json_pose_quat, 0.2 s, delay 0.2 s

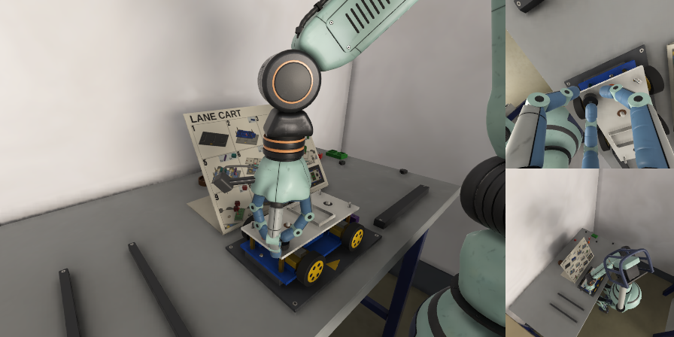R 217 233 96, 0 0 -100, 56 -83 0, 27, tips 0 -26 147, 23 12 146, -9 8 139. Base. Camera -20 488 360, 71 -60 -37, -64 -77 0
{"arm": {"position": [0.217, 0.233, 0.096], "rotation": [0.001, -0.956, -0.294, -0.002], "gripper": 0.027, "thumb": [0.000, -0.026, 0.147], "index": [0.023, 0.012, 0.146], "middle": [-0.009, 0.008, 0.139]}, "base": [0.000, 0.000, 0.000]}

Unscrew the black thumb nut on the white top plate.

{"arm": {"position": [0.215, 0.231, 0.092], "rotation": [0.000, -0.956, -0.293, 0.001], "gripper": 0.051, "thumb": [0.000, -0.025, 0.147], "index": [0.023, 0.013, 0.146], "middle": [-0.045, 0.022, 0.151]}}
